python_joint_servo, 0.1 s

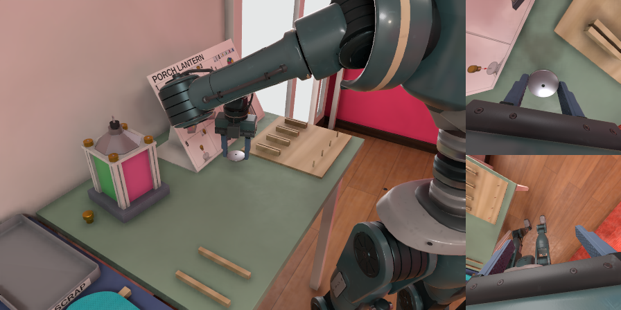R joints 92 52 -62 120 -73 115 -109, 357 -215 416, 0 0 -100, 0 -100 0, 110. L joints 30 60 -54 96 -119 75 10, 403 357 39, 0 0 -100, -35 -94 0, 53. Torso joints 488. Base. Camera -458 493 614, 82 -12 -55, -15 -99 0
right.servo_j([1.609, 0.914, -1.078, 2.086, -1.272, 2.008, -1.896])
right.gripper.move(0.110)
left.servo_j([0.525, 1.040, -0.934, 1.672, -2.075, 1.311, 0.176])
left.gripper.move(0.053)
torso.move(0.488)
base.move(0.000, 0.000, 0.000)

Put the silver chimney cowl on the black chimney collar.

left.servo_j([0.532, 1.103, -0.907, 1.741, -2.029, 1.345, 0.193])
left.gripper.move(0.045)
